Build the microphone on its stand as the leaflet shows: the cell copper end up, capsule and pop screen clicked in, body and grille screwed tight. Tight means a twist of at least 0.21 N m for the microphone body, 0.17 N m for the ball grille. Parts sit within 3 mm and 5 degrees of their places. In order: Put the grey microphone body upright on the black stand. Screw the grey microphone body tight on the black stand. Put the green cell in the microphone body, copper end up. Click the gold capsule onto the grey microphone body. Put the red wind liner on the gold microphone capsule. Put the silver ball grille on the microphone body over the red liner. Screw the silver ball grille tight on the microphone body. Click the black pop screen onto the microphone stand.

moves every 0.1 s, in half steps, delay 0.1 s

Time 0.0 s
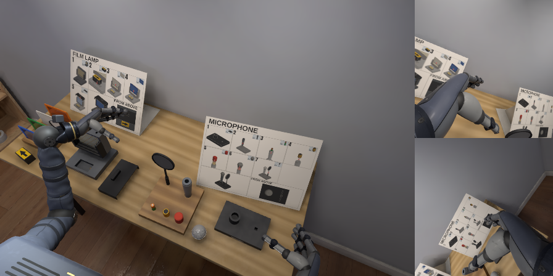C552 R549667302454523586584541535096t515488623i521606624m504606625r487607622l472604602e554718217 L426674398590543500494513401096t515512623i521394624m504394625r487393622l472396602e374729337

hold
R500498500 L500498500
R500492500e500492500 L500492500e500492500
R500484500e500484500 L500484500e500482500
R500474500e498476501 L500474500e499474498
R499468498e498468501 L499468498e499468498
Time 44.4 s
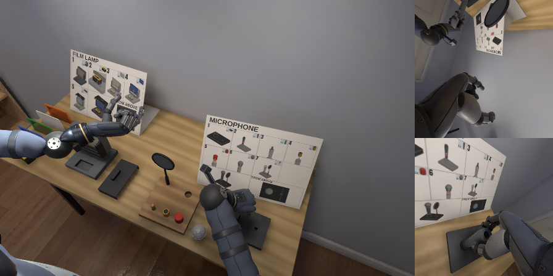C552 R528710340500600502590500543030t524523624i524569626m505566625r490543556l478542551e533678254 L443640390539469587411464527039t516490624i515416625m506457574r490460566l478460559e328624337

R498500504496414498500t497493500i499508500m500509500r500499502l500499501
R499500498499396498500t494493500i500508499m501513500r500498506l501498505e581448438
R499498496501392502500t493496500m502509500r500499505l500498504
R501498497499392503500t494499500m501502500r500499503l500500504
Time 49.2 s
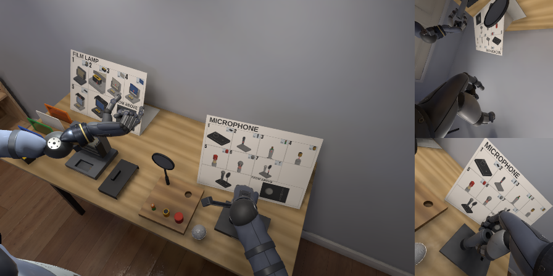C552 R527710340499600500535500594026t515525624i524566625m507567625r490541557l478541551e549667240 L443640390539469587411464527039t516490624i515416625m506457574r490460566l478460559e328624337

R502498499499608498500
R502500499499610498500
R500500500497582499500
R499498498497538499500t503525492i498488496m499489495
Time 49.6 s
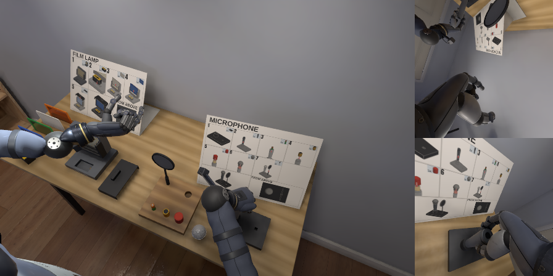C552 R527710340500600501593500537026t514525624i524566625m507566625r490543556l478541551e528681255 L443641390539469587411464527039t516490624i515416625m506457574r490460566l478460559e328624337

Rt504527491i497487495m499487495
Rt504523493i498489496m499489496
Rt503518495i498491497m500492497
R500498500499498498500t500509498i499495499m500496499
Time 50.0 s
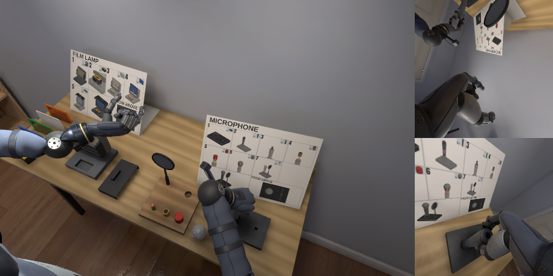C552 R527710340500600500594500533027t516524624i524566625m506566625r490543556l478541551e527681256 L443640390539469587411464527039t516490624i515416625m506457574r490460566l478460559e328624337

R500498500499496498500t499500500i500499500m501500500
R499498498500488500500t499499500i500501500m500502500
R499500498500476500500t499498500i500502500m500503500e524490482
R499500498498450501500t499497500i500504500m500504500
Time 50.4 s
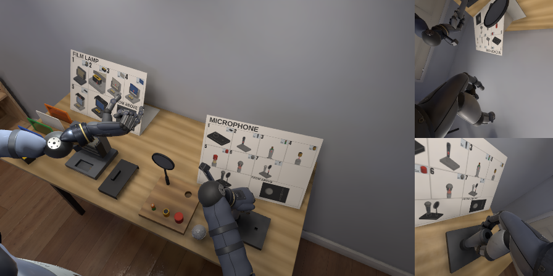C552 R527710340500600500592500539031t516522624i524568625m506568625r490543556l478541551e527681255 L443641390539469587411464527039t516490624i515416625m506457574r490460566l478460559e328624337

R500500500498418501500t499492500i500509500m500508500r500498502l500499501
R500502500500398500500t500495500r500499504l500499503
R499500498501392502500r500497504l501497504e586440441
R499500498499392503500r500499506l501499505
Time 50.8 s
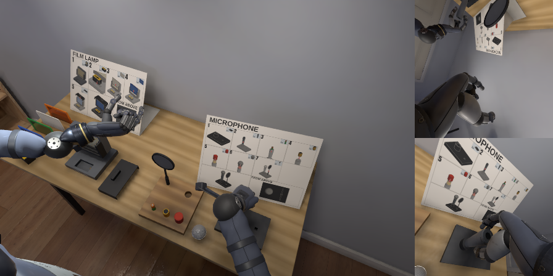C552 R527710340501600499542500591045t515516624i524577625m506576625r490541559l478540554e545671243 L443640390539469587411464527039t516490624i515416625m506457574r490460566l478460559e328624337

R499500498501394502500i499500500r500500504
R497500499501400502500r500500504l500500502e564422496
R498498501499408503500l500500502e561412520
R503498501499414503500t500501500r500500502e549416535
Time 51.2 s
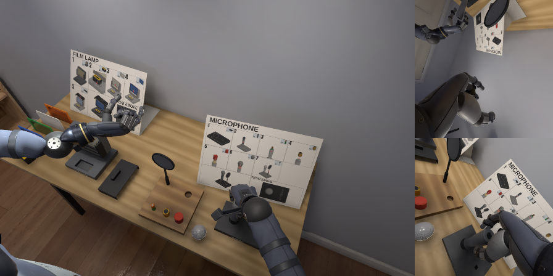C552 R527710340501600499477501597046t515516624i523577625m506577625r490540564l479539557e556659241 L443640390539469587411464527039t516490624i515416625m506457574r490460566l478460559e328624337

R506500498501418502500l500500502
R504500499501420502500r500500501
R500500500499414503500
R498498501498404501500
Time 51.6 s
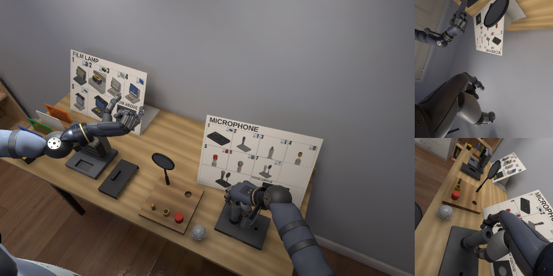C552 R527710340501600500425501566045t515517624i523577625m506577625r490540566l478539559e562648248 L443640390539469587411464527039t516490624i515416625m506457574r490460566l478460559e328624337

R498498501500396500500
R497500499498392501500
R497500499498390501500
R500500500499390498500e456478598
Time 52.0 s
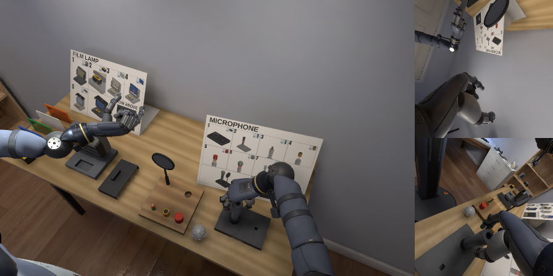C552 R527710340499600501401499483045t515517624i523577625m506577625r490540566l478539559e553648271 L443641390539469587411464527039t516490624i515416625m506457574r490460566l478460559e328624337

R502500499499408498500
R502498499499450498500
hold
hold
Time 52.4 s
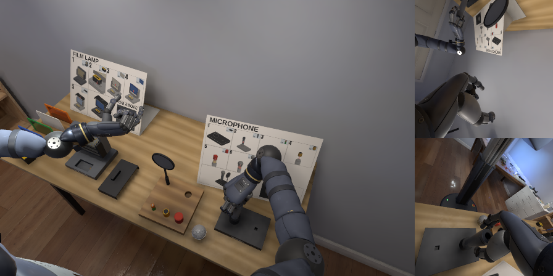C552 R527710340499600501417500444045t515517624i523577625m506577625r490540566l478539559e549646281 L443641390539469587411464527039t516490624i515416625m506457574r490460566l478460559e328624337

R502500499499500498500
Rt500505500i500495500m500495500
hold
Rt500505500i500495500m500495500
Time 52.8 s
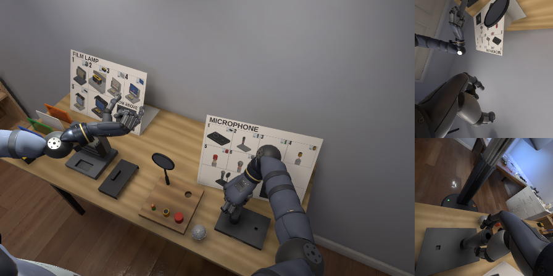C552 R527710340500600500417500444040t515519624i523574625m506574625r490540566l478539559e548646281 L443640390539469587411464527039t516490624i515416625m506457574r490460566l478460559e328624337

Rt500504500i500495500m500495500
Rt500499500i500495500m500495500
Ri500495500m500495500
Ri500495500m500495500
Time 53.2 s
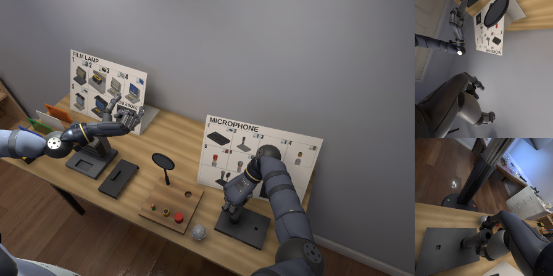C552 R527710340500600500417500444032t515521625i523567626m506568626r490540566l478539559e548646281 L443640390539469587411464527039t516490624i515416625m506457574r490460566l478460559e328624337

Ri500495500m501500500
R503500501500508500500t500509498i500496499m500496498r500500499
R503500501500524500500t501521495i499492497m500491496r500500497l501501498
R503500501500546500500t502527493i498488496m499487495
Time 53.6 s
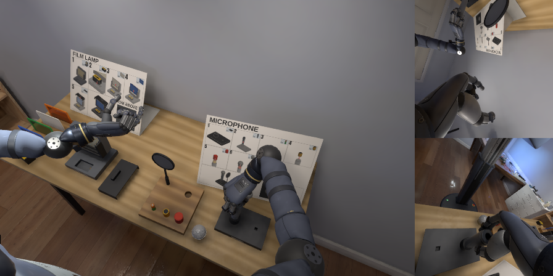C552 R527710339500600500413500451028t515523624i524565625m506567625r490540565l479539559e549646279 L443641390539469587411464527039t516490624i515416625m506457574r490460566l478460559e328624337

R501500502500576500500t503527492i498486495m499486494r500500497l501501497
R500500500502598499500t503523494i498488496m499487495r500500497e542512415
R500500500502606499500t503526492i498486495m500486494r500500497l500500498
R503500501503606501500r500500497l500500498
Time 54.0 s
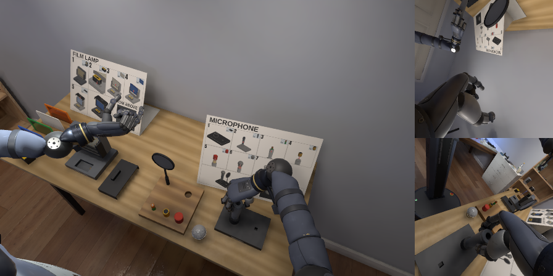C552 R527710340501600499401501515027t514524624i524565625m506566625r490540561l479540556e557649263 L443640390539469587411464527039t516490624i515416625m506457574r490460566l478460559e328624337

R503500501503604501500r500500497l500500498
R503500501503600501500l500501498e526490426
R503500501501592502500t504526492r500501498l500501498
R502500499501584502500e496522450
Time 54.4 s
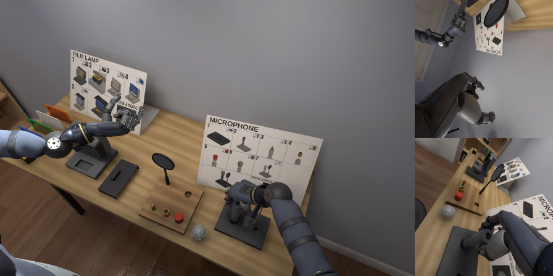C552 R527710340501600499431501572027t515524624i524565625m507567625r490540558l479541553e561648250 L443640390539469587411464527039t516490624i515416625m506457574r490460566l478460559e328624337

R500500500502584499500r500501498l500501498e470562450
R502500499502592499500e447588458
R502500499502600499500
R502500499502606499500r499502499
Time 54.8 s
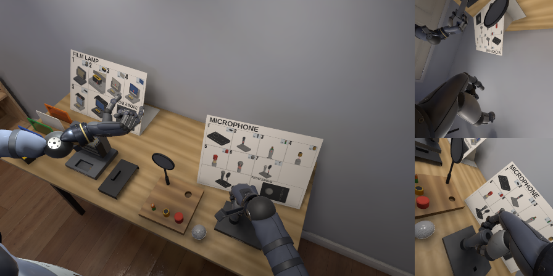C552 R527710340499600499490500599027t515524624i524565625m507567625r490541556l478542551e556659241 L443641390539469587411464527039t516490624i515416625m506457574r490460566l478460559e328624337

R502500499501608497500
R501500497499608498500
R501500497499610498500
R501500497499610498500
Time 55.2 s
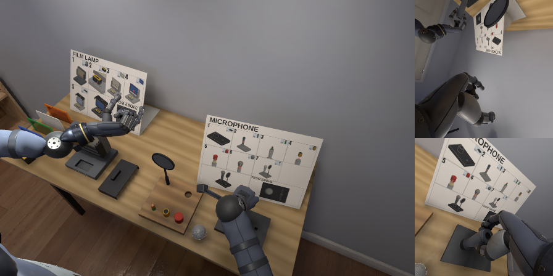C552 R528710340499600500564501577027t515524624i524565625m507566625r490543556l478542551e542674244 L443641390539469587411464527039t516490624i515416625m506457574r490460566l478460559e328624337

R501498497499592498500
R499498498499550498500
R499498498499516498500
hold
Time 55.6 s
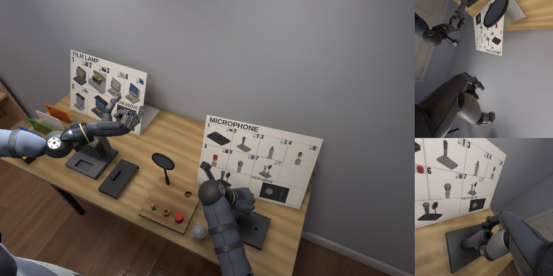C552 R528710340500600500594500533027t515524624i524565625m507566625r490543556l478542551e526681255 L443641390539469587411464527039t516490624i515416625m506457574r490460566l478460559e328624337

hold
R499498498499498498500t502516496i498492498m499491497
R499498498500494500500t500503500i500499500m500498500
R501498497500484500500t500499500i500501500m500501500
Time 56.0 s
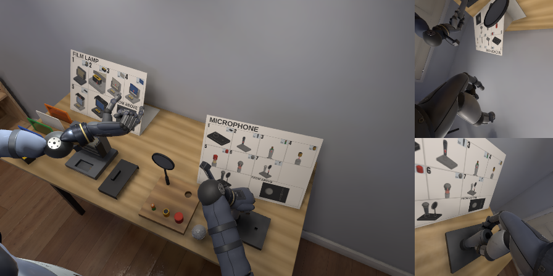C552 R528710340500600500594500534027t516524624i524566625m506567625r490543556l478542551e526681256 L443641390539469587411464527039t516490624i515416625m506457574r490460566l478460559e328624337

R501500497500468500500t500498500i500502500m500502500
R499500498500436500500t499497499i500503499m500504499e554478455
R500500500500408500500t499495500i500507500m500507500r500499501l500499501
R499500498500394500500t499495500i500509500m500507500r500499502l500500503
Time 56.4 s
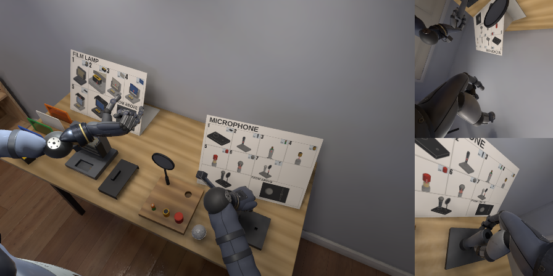C552 R528710340501600499576500565034t516520624i524569625m506570625r490543556l478542551e533679250 L443640390539469587411464527039t516490624i515416625m506457574r490460566l478460559e328624337

R499500498499392503500i499506500m500505500r500498506l500499504
R499500498499394503500t500499500r500499504l501497504
R500500500501396502500r500497504l501498505
R498500501501402502500r500498503e560428504
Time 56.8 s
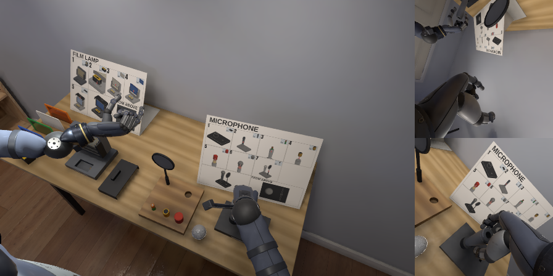C552 R527711340501600499506501600045t515516624i524576625m506576625r490541561l478539556e549667240 L443640389539469587411464527039t516490624i515416625m506457574r490460566l478460559e328624337

R500498500501406502500r500499503e555420526
R503498501499410503500l501500501e545422540
R506498501499414503500r500501502e524448549
R503498501499412503500l500500501
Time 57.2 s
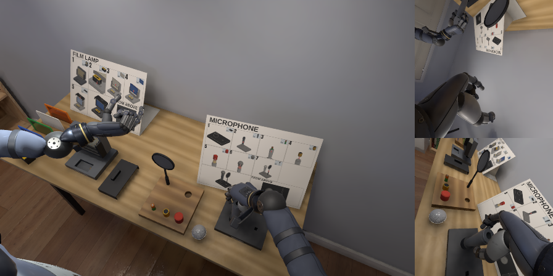C552 R527710340501600499441502580045t515516624i523576625m506577625r490539564l479539559e561651245 L443640390539469587411464527039t516490624i515416625m506457574r490460566l478460559e328624337

R498500501499404503500
R498500501499396503500
R498498501500392500500r500500501
R498498501500392500500
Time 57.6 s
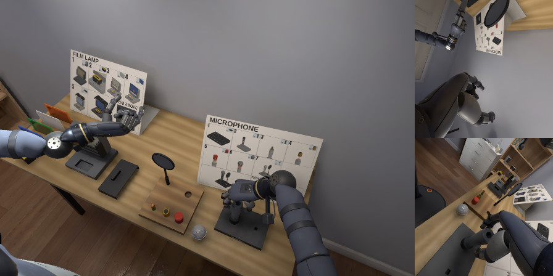C552 R527710340500600500402500520045t515516624i523576625m506577625r490540565l478539560e558649259 L443640390539469587411464527039t516490624i515416625m506457574r490460566l478460559e328624337

R499500498497392499500
R499500498497398499500e455476589
R500498500497436499500
hold
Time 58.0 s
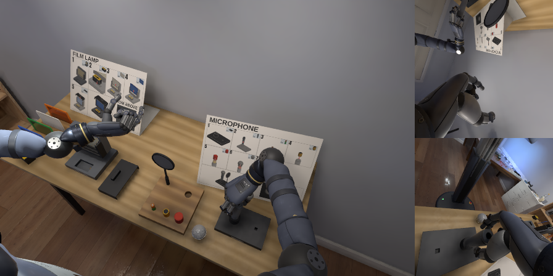C552 R527710340499600500416499445045t515516624i523576625m506577625r490540566l478539560e548646281 L443641390539469587411464527039t516490624i515416625m506457574r490460566l478460559e328624337

hold
hold
hold
hold
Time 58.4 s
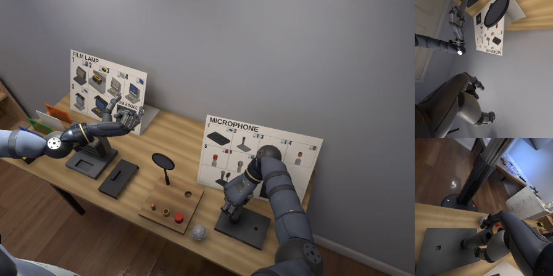C552 R527710339500600500417500444045t515516624i523576625m506577625r490540566l478539560e548646281 L443640389539469587411464527039t516490624i515416625m506457574r490460566l478460559e328624337

Rt500505500i500496500m500495500
hold
Rt500505500i500496500m500495500
Rt500504500i500496500m500495500
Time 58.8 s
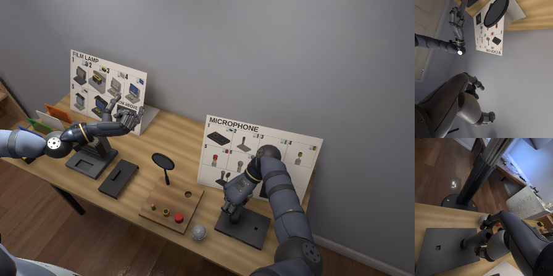C552 R527710340500600500417500444036t515521624i523572625m506572625r490540566l478539560e548646281 L443640390539469587411464527039t516490624i515416625m506457574r490460566l478460559e328624337

Rt500504500i500496500m500495500
Rt500499500i500496500m500495500
Ri500496500m500501500
Ri500496500m500501500
R502500499500508500500t500502500i500501500m500499500
